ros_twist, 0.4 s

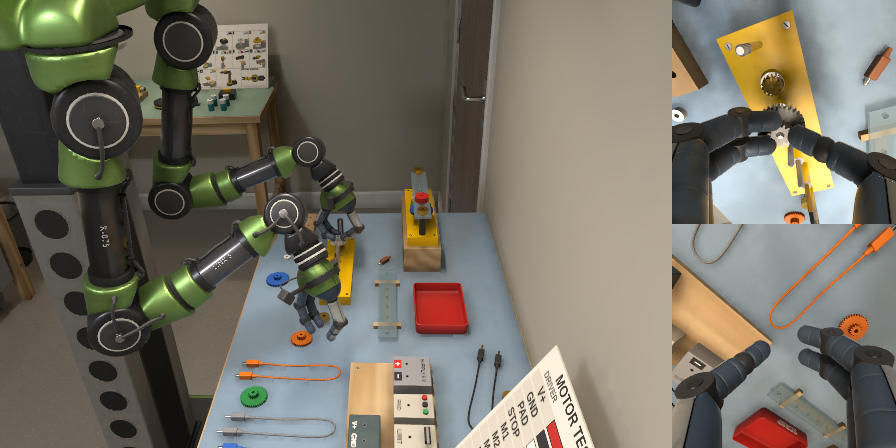R 373 -163 116, 0 -1 -100, -77 64 -1, 24, tips 0 -21 146, 12 20 146, -12 20 146. L 376 219 72, -1 -5 -100, 92 -39 1, 6, tips 0 12 129, 12 -10 130, -12 -13 131. Base. Camera 499 -1005 851, -9 85 -51, 100 7 -5

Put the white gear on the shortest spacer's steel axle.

right_twist: {linear: {x: 0.000, y: 0.000, z: 0.000}, angular: {x: 0.00, y: 0.00, z: 0.00}}
right_gripper: {position: 0.024}
right_thumb: {thumb_x: 0.000, thumb_y: 0.000, thumb_z: 0.000}
right_index: {index_x: 0.000, index_y: 0.000, index_z: 0.000}
right_middle: {middle_x: 0.000, middle_y: 0.000, middle_z: 0.000}
left_twist: {linear: {x: -0.001, y: 0.001, z: -0.023}, angular: {x: 0.00, y: 0.00, z: 0.00}}
left_gripper: {position: 0.000}
left_thumb: {thumb_x: 0.000, thumb_y: 0.000, thumb_z: 0.000}
left_index: {index_x: 0.000, index_y: 0.000, index_z: 0.000}
left_middle: {middle_x: 0.000, middle_y: 0.000, middle_z: 0.000}
cmd_vel: {linear: {x: 0.000, y: 0.000}, angular: {z: 0.000}}
